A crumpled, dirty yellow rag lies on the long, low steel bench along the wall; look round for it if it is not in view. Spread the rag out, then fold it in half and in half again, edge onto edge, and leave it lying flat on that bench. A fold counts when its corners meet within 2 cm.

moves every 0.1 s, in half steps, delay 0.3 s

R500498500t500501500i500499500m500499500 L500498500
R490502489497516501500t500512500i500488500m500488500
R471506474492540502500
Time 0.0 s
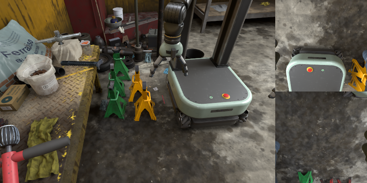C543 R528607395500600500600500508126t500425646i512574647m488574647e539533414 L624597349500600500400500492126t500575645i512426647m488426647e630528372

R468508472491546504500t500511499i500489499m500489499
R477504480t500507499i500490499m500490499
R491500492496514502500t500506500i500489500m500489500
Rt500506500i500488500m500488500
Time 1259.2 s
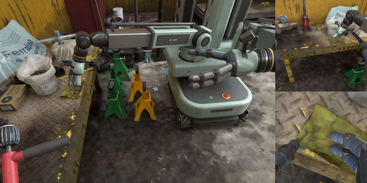C543 R412632407461590481448495585047t500458646i512522647m488522647e460581427 L536566348404518520520500598126t500575645i512426647m488426647e605562358

R490498489504452500500
R491502488504452500500
R490502489504454500500
R490504489503454502500
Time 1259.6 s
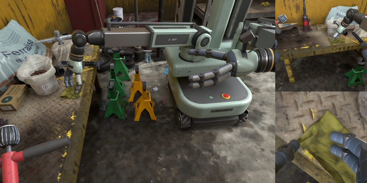C543 R411631405466590473427493568047t500458646i512522647m488522647e455580430 L536566348404518520520500598126t500575645i512426647m488426647e605562358

R490504489502454501500
R489504487503452499500
R489504487504452500500
R489502487504452500500
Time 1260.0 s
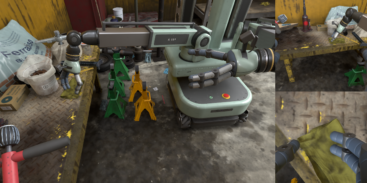C543 R409632403474591468412491546047t500458646i512522647m488522647e449580431 L536566348404518520520500598126t500575645i512426647m488426647e605562358

R490502489503456502500
R495500493502468501500
hold
R501498498
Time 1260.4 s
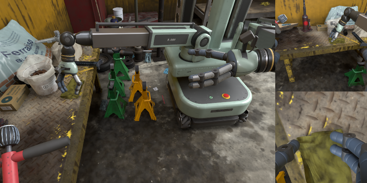C543 R407633401484592464402490519047t500458646i512522647m488522647e442581431 L536566348404518520520500598126t500575645i512426647m488426647e605562358

hold
hold
R500496500
Rt500505500
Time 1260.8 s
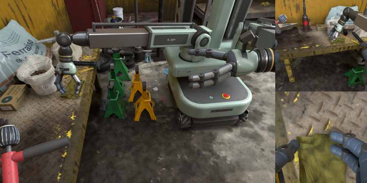C543 R407633400487592463401490509047t500458646i512522647m488522647e439581430 L536566348404518520520500598126t500575645i512426647m488426647e605562358

hold
hold
hold
hold
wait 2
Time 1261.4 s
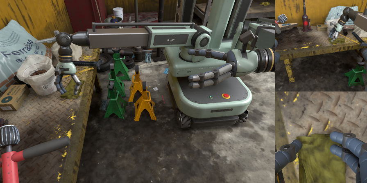C543 R407633400487592463401490509042t500462646i512522647m488522647e438581430 L536566348404518520520500598126t500575645i512426647m488426647e605562358

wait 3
R500504500
R499510502501500498500
R499516502
R498516503499498497500
R499514502
R499512502
R500508500
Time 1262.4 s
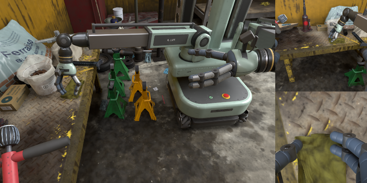C543 R407635400488592463401491509042t500463646i512522647m488522647e438582430 L536566348404518520520500598126t500575645i512426647m488426647e605562358

R500508500
R501506498
R501506498501500498500
R503506499
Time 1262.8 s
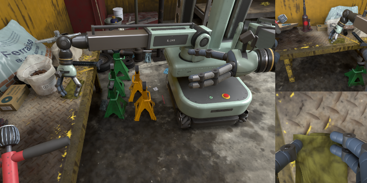C543 R406638400489592462401492508042t500463646i512522647m488522647e437584431 L536566348404518520520500598126t500575645i512426647m488426647e605562358

hold
hold
Rt500518499
hold
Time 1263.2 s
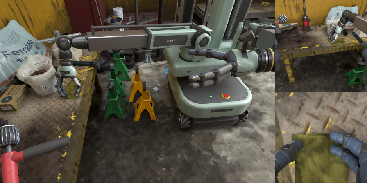C543 R406638400489592462401492508042t500463646i512522647m488521647e437585431 L536566348404518520520500598126t500575645i512426647m488426647e605562358

Rt500516499
hold
hold
hold
hold
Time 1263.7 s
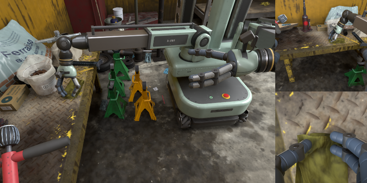C543 R406638400489592463401491508026t500479645i512522647m488522647e437585430 L536566348404518520520500598126t500575645i512426647m488426647e605562358

hold
hold
R502500501
R502494501
R500490500
R500486500
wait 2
